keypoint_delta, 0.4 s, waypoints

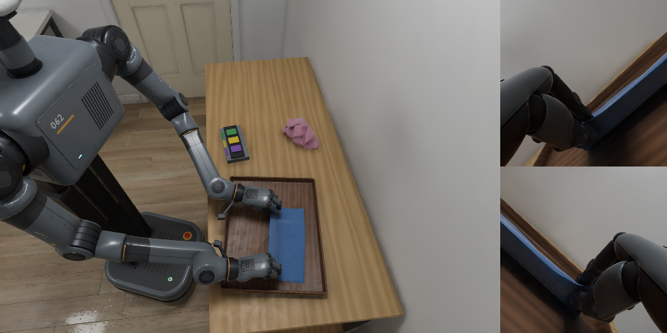R 71 911 263, 63 78 -3, 78 -62 11, 0, tips 17 35 123, 24 49 125, 6 46 124, -14 42 56. L 82 910 464, 63 78 -3, -76 62 18, 0, tips 16 -36 125, 24 -51 125, 6 -49 124, -14 -43 57. Base. Camera 953, -1 81 59, 100 1 0

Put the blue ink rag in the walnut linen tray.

R494510500503498500502498500t504530486i499483492m500488492r500500500 L494511500503497500502497500t505463483i498520491m500514491r500500500 B500500500
